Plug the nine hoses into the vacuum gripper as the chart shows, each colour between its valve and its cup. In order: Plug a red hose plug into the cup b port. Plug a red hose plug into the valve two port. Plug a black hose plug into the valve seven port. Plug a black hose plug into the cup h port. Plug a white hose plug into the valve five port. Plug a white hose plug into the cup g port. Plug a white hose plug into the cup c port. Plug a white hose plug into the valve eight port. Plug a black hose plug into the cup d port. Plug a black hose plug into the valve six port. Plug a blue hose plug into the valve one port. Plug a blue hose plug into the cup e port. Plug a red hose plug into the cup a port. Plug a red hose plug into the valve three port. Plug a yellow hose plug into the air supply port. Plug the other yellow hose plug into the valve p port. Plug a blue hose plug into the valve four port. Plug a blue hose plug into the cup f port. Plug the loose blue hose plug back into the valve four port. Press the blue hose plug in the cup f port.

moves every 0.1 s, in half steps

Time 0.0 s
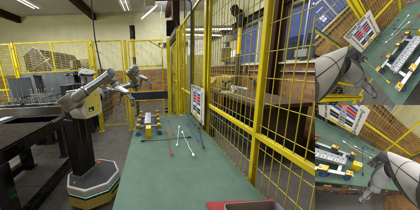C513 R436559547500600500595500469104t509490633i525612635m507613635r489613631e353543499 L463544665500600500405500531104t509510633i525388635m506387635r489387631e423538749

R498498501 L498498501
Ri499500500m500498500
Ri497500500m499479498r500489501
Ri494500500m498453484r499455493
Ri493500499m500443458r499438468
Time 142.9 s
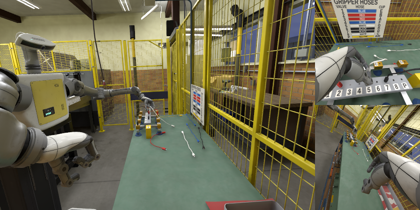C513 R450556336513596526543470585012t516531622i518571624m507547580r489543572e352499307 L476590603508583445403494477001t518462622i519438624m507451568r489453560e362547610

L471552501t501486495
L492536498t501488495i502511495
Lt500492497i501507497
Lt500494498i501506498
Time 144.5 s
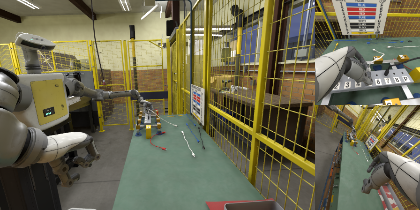C513 R450556336513596526543471585012t516531622i518571624m507547580r489543572e352499307 L474596603507582444403493477002t518463622i519437624m507451568r489453560e359550609

hold
hold
hold
L500510502492502498500
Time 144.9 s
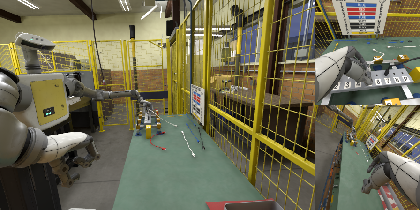C513 R450556336513596526543470585012t516531622i518571624m507547580r489543572e352499307 L474596603507582443403493478002t518463622i519437624m507451568r489453560e359550609

L500522502488502497500
L500522502490502498500
L498516500t500492497i502508496
L498510500t500494498i501507497
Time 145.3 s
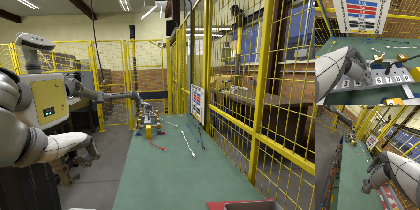C513 R450556336513596526543471585012t516531622i518571624m507547580r489543572e352499307 L475600603508579439402493479002t518463622i519437624m507451568r489453560e361554607

L498510500t500493498
L498512500t500491497i501508496
L498512500t500490497i502510496
L498510501t500488496i502511495
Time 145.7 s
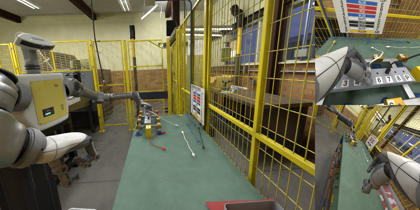C513 R450556336513596526543470585012t516531622i518571624m507547580r489543572e352499307 L475601603508579439402494479002t517463622i519438623m507451568r489453560e361555607

Lt501487496i502511495
Lt501485495i502512494
L498508500t501486495
Lt501486495
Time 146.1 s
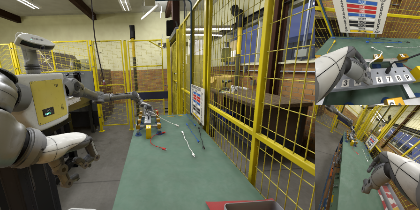C513 R450556336513596526543470585012t516531622i518571624m507547580r489543572e352499307 L475601603508579439402494479002t517463622i519439623m507451568r489453560e361555607

Lt501486495
Lt501486495
Lt501486495
Lt501485495
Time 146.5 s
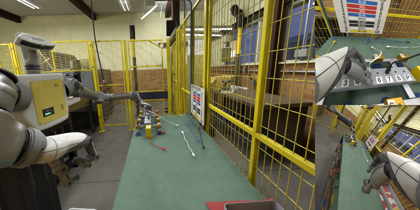C513 R450556336513596526543470585012t516531622i518571624m507547580r489543572e352499307 L475601603508579439402494479002t517463622i519439623m507451568r489453560e361555607

Lt501485495
Lt501485495
Lt501485495
Lt501485495
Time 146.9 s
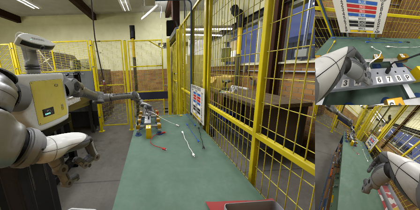C513 R450556336513596526543470585012t516531622i518571624m507547580r489543572e352499307 L475601603508579439402494479002t517463622i519439623m507451568r489453560e361555607

Lt501485495
Lt501485495
Lt501485495i502511495
Lt501485495
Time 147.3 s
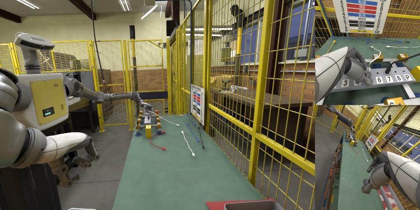C513 R450556336513596526543470585012t516531622i518571624m507547580r489543572e352499307 L475601603508579439402494479002t517463622i519439623m507451568r489453560e361555607

Lt501485495
Lt501485495
Lt501485495
Lt501485495
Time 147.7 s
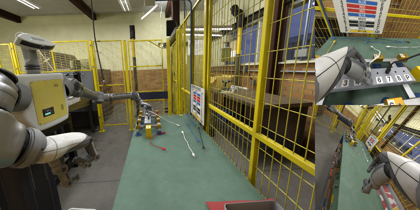C513 R450556336513596526543470585012t516531622i518571624m507547580r489543572e352499307 L475601603508579439402494479002t517463622i519439623m507451568r489453560e361555607

Lt501485495
Lt501485495
Lt501485495
Lt501485495
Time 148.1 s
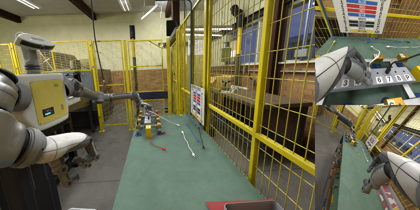C513 R450556336513596526543470585012t516531622i518571624m507547580r489543572e352499307 L475601603508579439402493479002t517463622i519439623m507451568r489453560e361555607

Lt501485495
Lt501485495
Lt501485495
Lt501485495
Lt501485495
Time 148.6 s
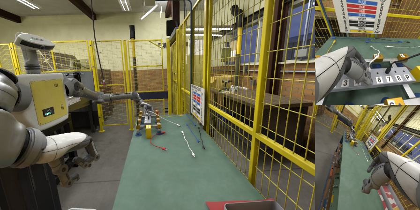C513 R450556336513596526543470585012t516531622i518571624m507547580r489543572e352499307 L475601603508579439402493479002t517463622i519439623m507451568r489453560e361555607

Lt501485495
Lt501485495
Lt501485495
Lt501485495
Lt501485495
Lt501485495
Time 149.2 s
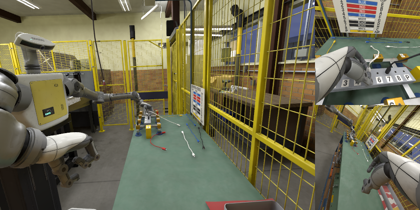C513 R450556336513596526543470585012t516531622i518571624m507547580r489543572e352499307 L475601603508579439402493479002t517463622i519439623m507451568r489453560e361555607

Lt501485495
Lt501485495
Lt501485495
L498506500t501485495
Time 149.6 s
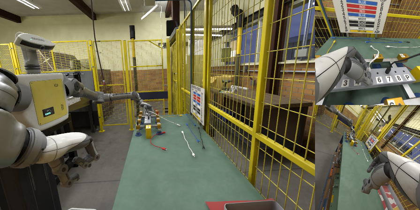C513 R450556336513596526543470585012t516531622i518571624m507547580r489543572e352499307 L475601603508579439402493479002t517463622i519439623m507451568r489453560e361555607

L498502500t501485495i502511496
L498496501t501485495
L498492501t501485494
L498490500t501485494
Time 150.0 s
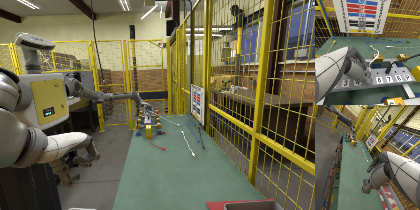C513 R450556336513596526543471585012t516531622i518571624m507547580r489543572e352499307 L475601603508579439402493479002t517463622i519438624m507451568r489453560e361555607

L498490500t501486495i502511495
Lt501485494i502512494
Lt501485494
Lt501486494
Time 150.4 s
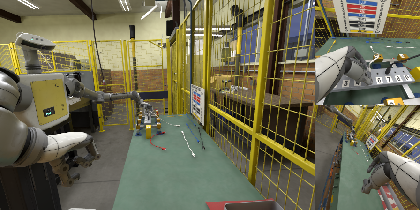C513 R450556336513596526543471585012t516531622i518571624m507547580r489543572e352499307 L475601603508579439402493479002t518462622i519438624m507451568r489453560e361555607

Lt501486494
Lt501487495i502511495
Lt501490496i502508496
Lt500493497i501505497
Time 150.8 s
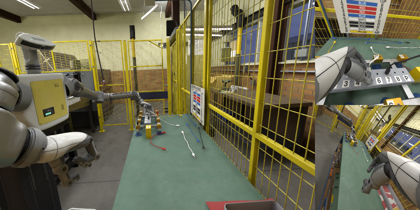C513 R450556336513596526543470585012t516531622i518571624m507547580r489543572e352499307 L475600603508579439402493479002t518462622i519438624m507451568r489453560e361554607

Lt500493497
L496502499500508494500t500493498
L496504499501512490500t500493498i501506498
L496508501500508492500
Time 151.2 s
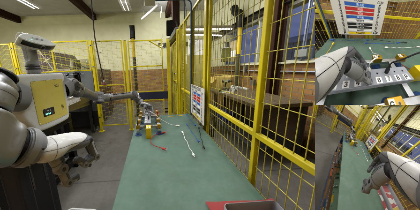C513 R450556336513596526543470585012t516531622i518571624m507547580r489543572e352499307 L474600603508579439401497484002t518462622i519437624m507451568r489453560e361556607

L498508501t500493497i501507497
L498508501t500491497i501508497
Lt501490497i502509496
Lt501488496i502510495
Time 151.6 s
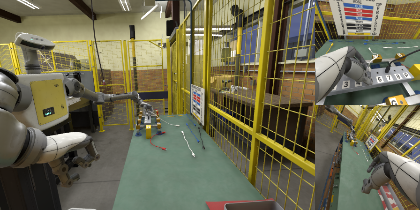C513 R450556336513596526543470585012t516531622i518571624m507547580r489543572e352499307 L474601603508578438401499485002t518463622i519437624m507451568r489453560e361557606

Lt501487496i502512495
Lt501483493i502515492
L498506500t502478491i504519490
L498510500t502477490i504520489
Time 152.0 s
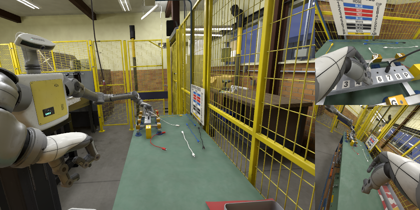C513 R450556336513596526543470585012t516531622i518571624m507547580r489543572e352499307 L474601603508578438401498485002t518463622i519438623m507451568r489453560e361557606

L498514500t502477490
L498516500t502477490
L498518500t502477490
L498518500t502477491
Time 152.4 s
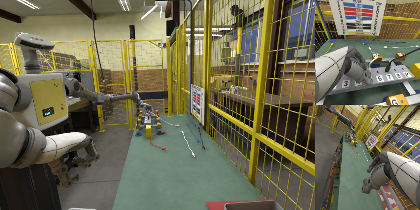C513 R450556336513596526543470585012t516531622i518571624m507547580r489543572e352499307 L474602603509578438401499485001t518463621i520439623m507451568r489453560e362558606

Lt502477491i503519490
L498510500t502477491
Lt502477491
Lt502477491
Lt501484494i502514493
L498506500t500495498i500504498
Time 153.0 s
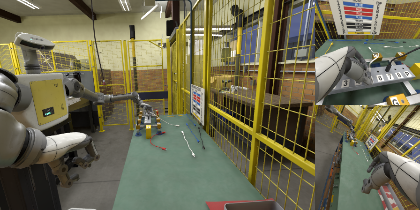C513 R450556336513596526543470585012t516531622i518571624m507547580r489543572e352499307 L474603603508578438401499485002t517463622i519439623m507451568r489453560e362558606

L498504500t500501500i501500500
L498502500i501499500
L497496503i500499500
L495482513t500501500i500499500
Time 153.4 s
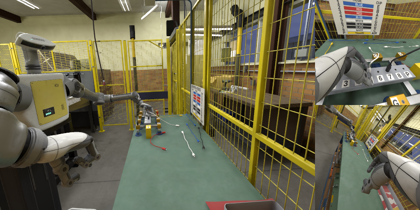C513 R450556336513596526543471585012t516531622i518571624m507547580r489543572e352499307 L474603603508578438401498485005t517465622i520437623m507451568r489453560e361558606

L494464523t499503500i499497500
L494442531t499506500i499492500m500501504r500502504e507464514
L494422531t500501500i499496500m500502507r500501505e506452518
L494406523t499503500i499495500m500502508r500501506e503446519
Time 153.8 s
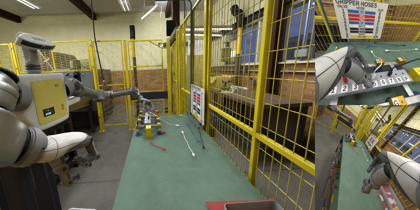C513 R450556336513596526543470585012t516531622i518571624m507547580r489543572e352499307 L474590610508578438401498485010t517469622i518431623m507453573r489454564e361551609

L497398514t499506500i499494500m500500507r500501506
L497394505500502500500t499509500i499491500m500499505
L498394500t500499500i500501500r500502504
L499400498t501495500i500504500
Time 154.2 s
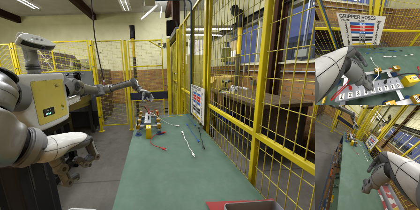C513 R450556336513596526543470585012t516531622i518571624m507547580r489543572e352499307 L473568611508579439401498485017t516473622i518427623m507453579r489456571e361540612

L496416499m500500501
L496450499
hold
hold
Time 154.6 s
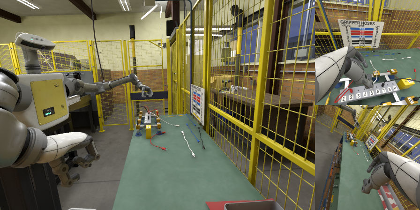C513 R450556336513596526543470585012t516531622i518571624m507547580r489543572e352499307 L473559611508578438401498485012t516469622i518429623m507453580r489457571e361534613

hold
hold
B500501499
B500506494
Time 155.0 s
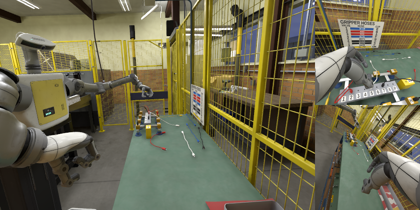C513 R450556336513596526543470585012t516531622i518571624m507547580r489543572e352499307 L474559611508578438401498485012t516469622i518429623m507453580r489457571e362535613

L498498500 B499516484
B499528473
B499539463
B499549454
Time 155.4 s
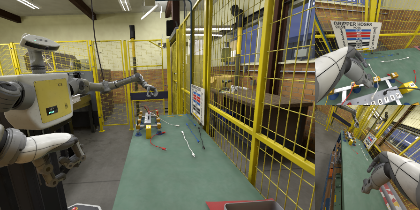C513 R439557338516595525550470581012t516531622i518571624m507547580r489543572e341499316 L487559610502578438400498494012t516469622i518429623m507453580r489457571e373535620

B499556446
B500562440
B500566437
B500568435
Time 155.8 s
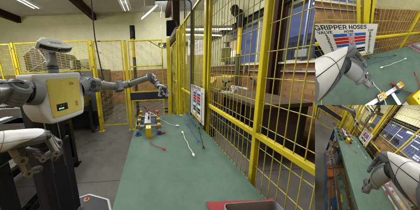C513 R422556345519596522562470572012t516531622i518571624m507547580r489543572e320499340 L510559606493578438400498509012t516469622i518429623m507453580r489457571e403535635

B500568435
B500566436
B500562440
B500555447
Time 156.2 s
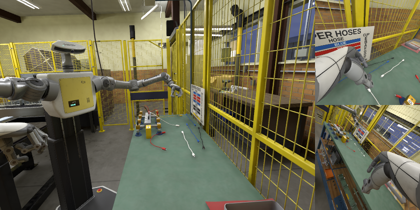C513 R401556358523596518576471558012t516531622i518571624m507547580r489543572e301499370 L541560597480578441404498529012t516469622i518429623m507453580r489457571e437535645

B499547454
B499538463
B499528473
B499517484
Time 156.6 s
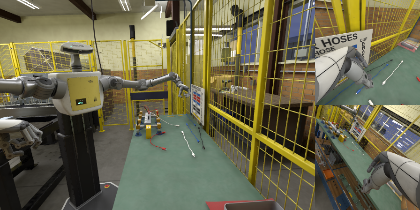C513 R392556366525596515581471551012t516531622i518571624m507547580r489543572e293499390 L554560589475578443408498539012t516469622i518429623m507453580r489457571e458534648

hold
hold
hold
hold
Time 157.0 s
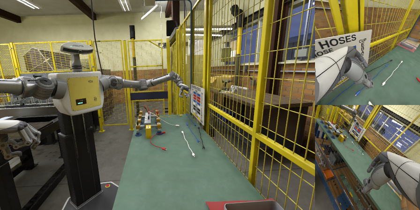C513 R391557365525596516581470550012t516531622i518571624m507547580r489543572e292499392 L554559588475578443408498539012t516469622i518429623m507453580r489457571e460534648

hold
hold
L500500502
L501502494503500497500
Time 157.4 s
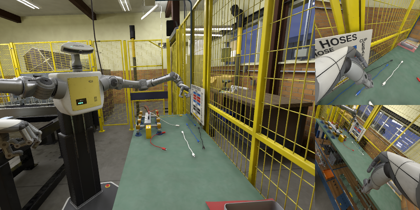C513 R392556366525596515581471550012t516531622i518571624m507547580r489543572e292499392 L555560589475578443408498539012t516469622i518429623m507453580r489457571e460535648

L505508487507500496500
L511516482512502493500e513490491
L516524479515502489500e517484490
L520530476518504486500e518482488
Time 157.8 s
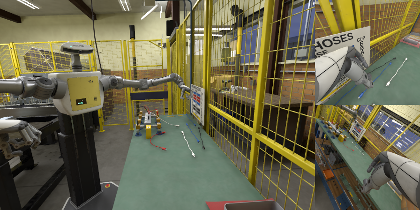C513 R391556366525596516581471550012t516531622i518571624m507547580r489543572e292499392 L558565585478585451408500540012t516469622i518429623m507453580r489457571e462533647

L523534473523504481500e520480487
L524538471526506478500e520480485
L524540471527510474500e520476485
L523540473530514471500e520468485
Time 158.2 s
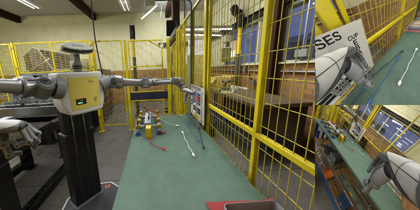C513 R391556366525596516581471550012t516531622i518571624m507547580r489543572e292498392 L564574579490595469412506547012t516469622i518429623m507453580r489457571e466528644

L520542476531516469500e520468485
L516540479531520467500e520468485
L510540484531524467500e514464487
L503538488531526467500e513462489
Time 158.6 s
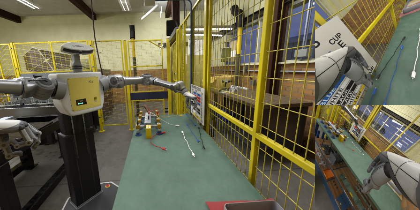C513 R391557366525596516581471550012t516531622i518571624m507547580r489543572e292499392 L568582576506599490420511559012t516469622i518429623m507453580r489457571e470521641

L496536493529530468500e508462492
L485542500526534472500e503466495
L478536507523536475500e503462495
L466540512522536479500e498468500
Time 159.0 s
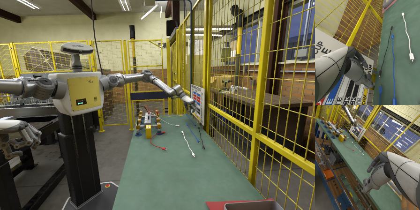C513 R391556366525596516581471550012t516531622i518571624m507547580r489543572e292499392 L567591577528596506442512581012t516469622i518429623m507453580r489457571e471512640

L458536518519536484500e496466501
L449540522515536489500e496470501
L444536527513534491500e493468502
L439536528512532495500
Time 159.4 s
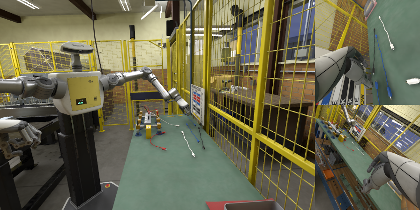C513 R391556366525596516581470550012t516531622i518571624m507547580r489543572e292498392 L557598582539592509465505594012t516469622i518429623m507453580r489457571e469505641

L435534529508530500500
L437530529506526501500e491476504
L439526528503520503500e491478504
L445522523503516503500
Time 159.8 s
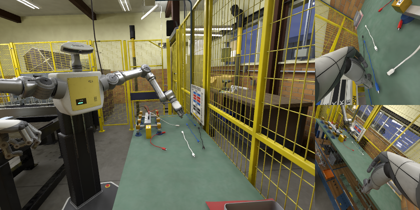C513 R391556366525596516581470550012t516531622i518571624m507547580r489543572e292498392 L545604588539592506482501598012t516469622i518429623m507453580r489457571e467500642

L452518519501514504500
L464512513501510504500
L477508509501506502500
hold
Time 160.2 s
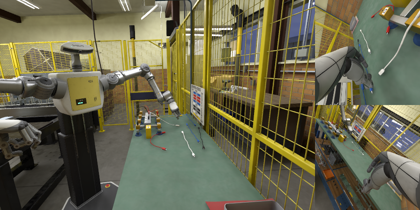C513 R391556366525596516581470550012t516531622i518571624m507547580r489543572e292499392 L539607590538592505489500599012t516469622i518429623m507453580r489457571e465498643

hold
hold
L498522500498500500500
L498546500499502498500
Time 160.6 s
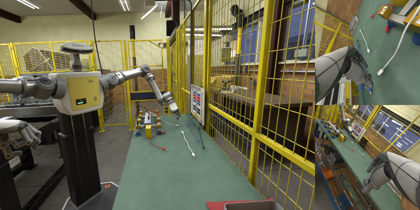C513 R391556366525596516581470550012t516531622i518571624m507547580r489543572e292499392 L539610589538592504489500599012t516469622i518429623m507453580r489457571e466499643

L498560500e521542489
L498560500500502498500e517544492
L497552497500502498500e511546497
L494544500e504538501
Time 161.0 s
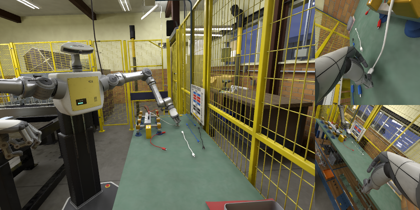C513 R392556366525596516581471550012t516531622i518571624m507547580r489543572e292499392 L539621589539592503491501600012t516469622i518429623m507453580r489457571e469509642

L496530501500500498500e504530499
L496520501e505520497
L498508501
hold
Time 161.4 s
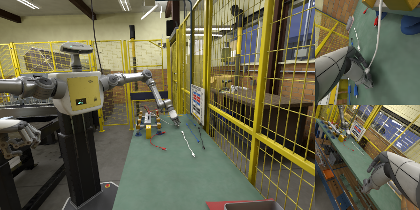C513 R391556366525596516581470550012t516531622i518571624m507547580r489543572e292499392 L539625589540592503491501600012t516469622i518430623m507453580r489457571e469512642

Li500499501
Lt500498500i500502501
Lt500496500i500503501
L498508501
Lt500496501i500504501
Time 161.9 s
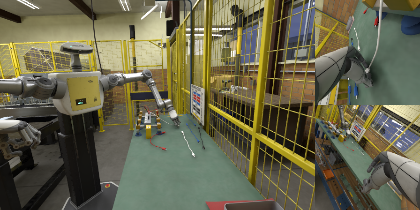C513 R391557366525596516581470550012t516531622i518571624m507547580r489543572e292499392 L539625589540592503491501600009t517467622i518431623m507453580r489457571e469512642

Lt500496501
Lt500496501i500504501
Lt501495500i501505500
Lt501495500
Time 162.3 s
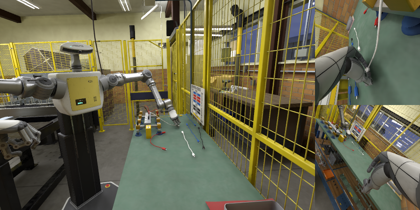C513 R391557365525596516581470550012t516531622i518571624m507547580r489543572e292499392 L539625588540592503491501600003t517463623i518434624m507453580r489457571e469512642

L499506506t500499500i500501500
L499498506t501495498i501505498m500500499r500500499
L499488506t501490496i502510495m500500496r501500497
L499472504t501487495i502514494
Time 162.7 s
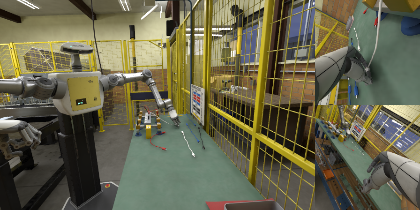C513 R391557366525596516581470550012t516531622i518571624m507547580r489543572e292499392 L538625589540592503491500600001t518461622i519435623m507453579r489457571e469511642

L498458501t500492497i501508497m500500497r500500497
L496452501t500495499i501504499m500500497r500500497
L496458501t500495498m500500497r500500497
L496478501t500495498i501505498m500500497r500500497
